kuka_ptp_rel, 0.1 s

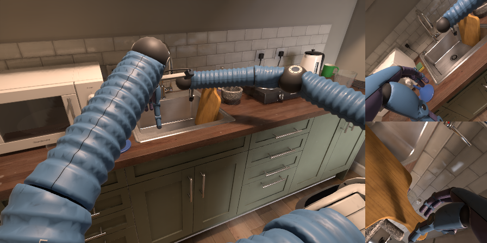R joints 111 -9 -111 49 -145 107 -165, 941 29 334, -3 -99 -14, 100 -3 -1, 47, tips 15 10 144, 24 72 143, 6 73 142, -9 31 70. L joints 30 100 10 126 94 -77 38, 518 487 403, 5 -3 -100, -100 0 -5, 103, tips 15 18 141, 24 -100 142, 6 -100 142, -9 -31 71. Torso joints 241. Camera -56 623 711, 80 -33 -49, -38 -92 -1

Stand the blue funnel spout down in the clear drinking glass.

R: PTP_REL {A1 -0.08, A2 -0.53, A3 -0.05, A4 -0.85, A5 0.05, A6 -0.24, A7 -0.23}
R: GRIP(43.4)
R: SET_index({index_x 0.0, index_y 0.2, index_z -1.0})
R: SET_middle({middle_x 0.0, middle_y 0.2, middle_z -1.0})
L: PTP_REL {A1 3.37, A2 -3.92, A3 -1.14, A4 0.22, A5 -2.16, A6 -2.97, A7 -0.14}
L: GRIP(86.0)
L: SET_thumb({thumb_x 0.0, thumb_y -4.2, thumb_z -0.5})
L: SET_index({index_x 0.0, index_y 2.6, index_z 0.0})
L: SET_middle({middle_x 0.0, middle_y 3.4, middle_z 0.0})
